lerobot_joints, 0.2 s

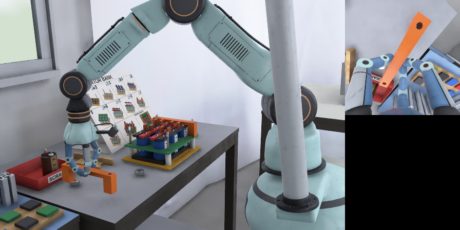R joints -28 33 91 -5 50 -58, 467 259 81, 0 0 -100, 1 100 0, 15, tips 0 -31 146, 7 5 145, -5 4 146. Torso joints 270. Base. Camera -218 948 493, 48 -84 -26, -87 -49 -2
{"j1.pos": -28.3, "j2.pos": 32.7, "j3.pos": 90.5, "j4.pos": -4.9, "j5.pos": 49.6, "j6.pos": -58.2, "grip.pos": 10, "thumb_x.pos": 0.0, "thumb_y.pos": -30.8, "thumb_z.pos": 146.5, "index_x.pos": 7.0, "index_y.pos": 4.5, "index_z.pos": 144.7, "middle_x.pos": -5.0, "middle_y.pos": 4.5, "middle_z.pos": 145.5, "t1.pos": 270.0, "forward.pos": 0.0, "left.pos": 0.0, "turn_left.pos": 0.0}

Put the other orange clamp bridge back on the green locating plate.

{"j1.pos": -24.2, "j2.pos": 27.1, "j3.pos": 96.0, "j4.pos": -4.2, "j5.pos": 49.5, "j6.pos": -62.7, "grip.pos": 0, "thumb_x.pos": 0.0, "thumb_y.pos": -20.2, "thumb_z.pos": 143.3, "index_x.pos": -2.7, "index_y.pos": -1.4, "index_z.pos": 138.8, "middle_x.pos": 5.5, "middle_y.pos": -3.5, "middle_z.pos": 137.9, "t1.pos": 270.0, "forward.pos": -0.1, "left.pos": -0.1, "turn_left.pos": 0.0}
